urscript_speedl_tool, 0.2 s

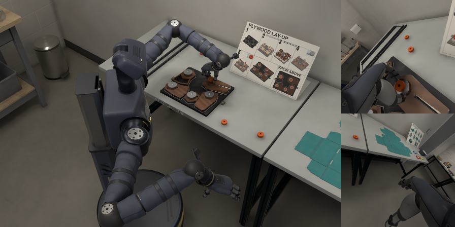R 141 1196 719, 0 100 0, 100 0 8, 96, tips 15 -12 123, 21 106 124, 4 106 125, -13 107 122, -28 104 102. L 171 1286 1507, 0 100 0, 53 0 -85, 38, tips 15 -20 124, 23 -73 125, 6 -73 125, -10 -40 66, -22 -39 60. Base. Camera 1351, -3 72 69, 100 4 0

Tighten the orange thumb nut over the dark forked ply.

speedl(in_tool([0.000, 0.000, 0.000, 0.00, 0.00, 0.00]), a=5) # right
rq_move(0) # right
set_thumb([0.000, 0.000, 0.000]) # right
set_index([0.000, 0.000, 0.000]) # right
set_middle([0.000, 0.000, 0.000]) # right
set_ring([0.000, 0.000, 0.000]) # right
set_little([0.000, 0.000, 0.000]) # right
speedl(in_tool([0.002, 0.002, -0.002, 0.00, 0.00, 0.00]), a=5) # left
rq_move(155) # left
set_thumb([0.000, 0.000, 0.000]) # left
set_index([0.000, 0.000, 0.000]) # left
set_middle([0.000, 0.000, 0.000]) # left
set_ring([0.000, 0.000, 0.000]) # left
set_little([0.000, 0.000, 0.000]) # left
set_base([0.000, 0.000, 0.00])
